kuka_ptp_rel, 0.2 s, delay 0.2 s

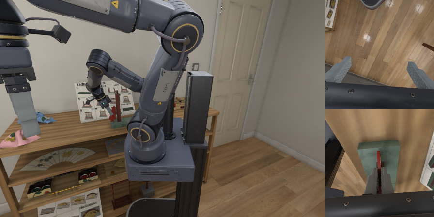R joints -40 69 -80 107 34 65 114, 351 -309 95, -40 -15 -90, 35 -93 0, 5. L joints -16 -15 -33 84 -28 101 21, 259 460 415, 0 0 -100, -71 71 0, 110. Torso joints 590. Base. Camera 12 732 544, -1 -93 -36, -100 0 3

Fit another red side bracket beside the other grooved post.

R: PTP_REL {A1 0.04, A2 -0.18, A3 -0.08, A4 0.65, A5 -0.02, A6 -0.53, A7 -0.43}
R: GRIP(0.2)
